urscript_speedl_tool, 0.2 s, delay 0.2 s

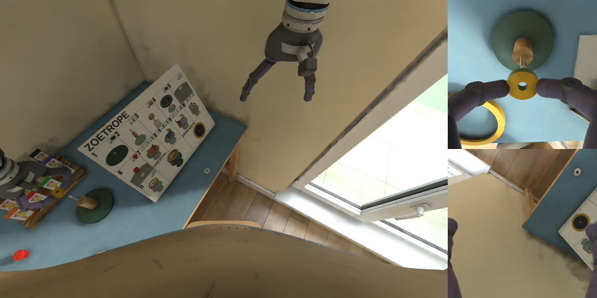R 119 285 306, 0 100 0, -100 0 0, 126, tips 0 -74 146, 0 74 147. L -465 497 143, 0 100 0, 50 0 87, 23, tips 0 20 129, 0 -19 130. Base. Camera 1389, 0 86 50, 100 0 0

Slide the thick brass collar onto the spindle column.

speedl(in_tool([-0.002, -0.001, 0.001, 0.00, 0.00, 0.00]), a=5) # right
rq_move(0) # right
set_thumb([0.000, 0.000, 0.000]) # right
set_index([0.000, 0.000, 0.000]) # right
speedl(in_tool([-0.003, 0.003, 0.042, 0.00, 0.00, 0.00]), a=5) # left
rq_move(238) # left
set_thumb([0.000, 0.000, 0.000]) # left
set_index([0.000, 0.000, 0.000]) # left
set_base([0.000, 0.000, 0.00])
